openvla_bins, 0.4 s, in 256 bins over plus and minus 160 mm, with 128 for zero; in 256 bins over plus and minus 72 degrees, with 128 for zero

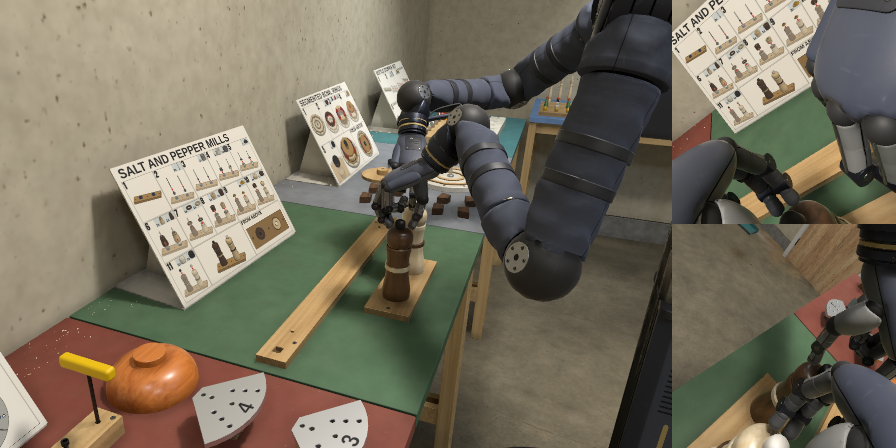R 167 -49 1141, -2 92 39, -10 39 -92, 27, tips 15 26 125, 23 68 125, 6 68 125, -10 40 66, -21 39 60. L 123 -5 1036, -2 92 39, 96 13 -25, 27, tips 15 -25 124, 24 -67 125, 6 -67 125, -10 -40 66, -22 -39 59. Base. Camera 579, 2 -92 -39

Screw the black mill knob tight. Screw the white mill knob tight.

128 128 128 128 128 128 23 128 133 128 128 123 128 128 123 128 128 128 128 128 128 128 128 128 128 128 128 128 29 128 124 128 128 133 128 128 133 128 128 128 128 128 128 128 128 128 128
